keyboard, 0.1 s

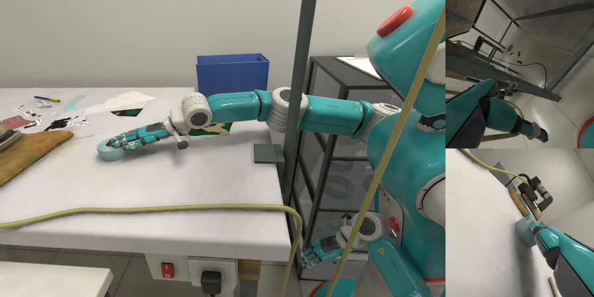R -191 285 440, -41 91 -5, -90 -42 -12, 20, tips 37 69 49, 18 95 64, 2 102 67, -12 95 65, -26 81 56. L 221 546 347, 0 100 0, 100 0 -8, 63, tips 10 8 81, 14 -69 82, 3 -70 83, -8 -70 80, -19 -69 68. Camera 1058, -2 52 85, 100 3 0

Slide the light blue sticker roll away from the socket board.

R> f1 x1
